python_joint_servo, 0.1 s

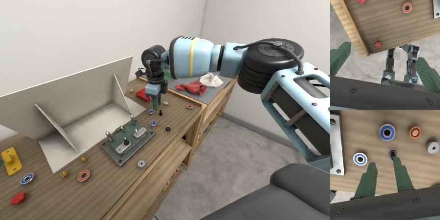R joints 133 20 -107 70 -73 84 -5, 613 -135 946, 0 0 -100, 79 -61 0, 28. L joints 147 54 -77 123 125 -109 77, 348 232 1129, 0 0 -100, 0 -100 0, 110. Torso joints 379. Base. Camera 204 -28 1288, 71 -25 -66, -33 -94 0
right.servo_j([2.324, 0.353, -1.864, 1.225, -1.282, 1.459, -0.093])
right.gripper.move(0.028)
left.servo_j([2.572, 0.940, -1.343, 2.142, 2.184, -1.906, 1.342])
left.gripper.move(0.110)
torso.move(0.379)
base.move(0.000, 0.000, 0.000)

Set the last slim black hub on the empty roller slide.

right.servo_j([2.325, 0.378, -1.862, 1.205, -1.284, 1.473, -0.137])
